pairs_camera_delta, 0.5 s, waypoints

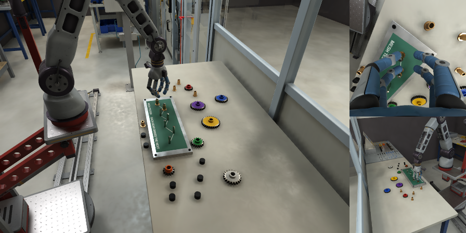R -80 -123 1190, 0 80 60, 67 -45 59, 25, tips 18 -21 146, 18 20 147, -18 21 147, -18 -21 147. Base. Camera 1548, 0 -80 -60

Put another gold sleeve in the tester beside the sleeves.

position x=-29 y=-46 z=+84 rotation rx=+0.2 ry=-8.4 rz=-6.6 grip=+1 thumb thumb_x=+0 thumb_y=+0 thumb_z=+0 index index_x=+0 index_y=+0 index_z=+0 middle middle_x=+0 middle_y=+1 middle_z=+0 ring ring_x=+0 ring_y=+0 ring_z=+0 | base forward=+0 left=+0 turn_left=+0.0
